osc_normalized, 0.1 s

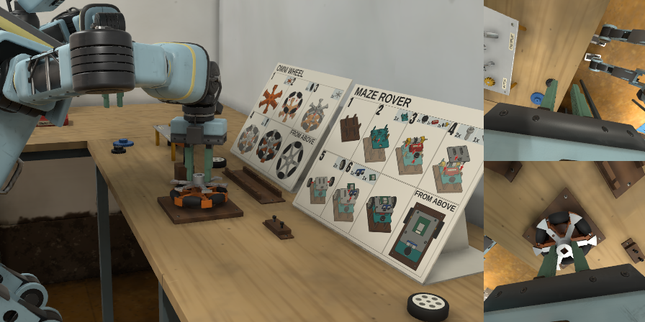R 393 -405 77, 0 0 -100, 77 -64 0, 27. L 374 79 162, 0 0 -100, -100 3 0, 26. Base. Camera -154 -1483 430, 50 83 -26, 86 -51 2

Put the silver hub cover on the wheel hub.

[-0.002, 0.001, -0.014, 0.000, 0.000, 0.000, 0.61, 0.000, 0.000, 0.000, 0.000, 0.000, 0.000, 0.52, 0.000, 0.000, 0.000]
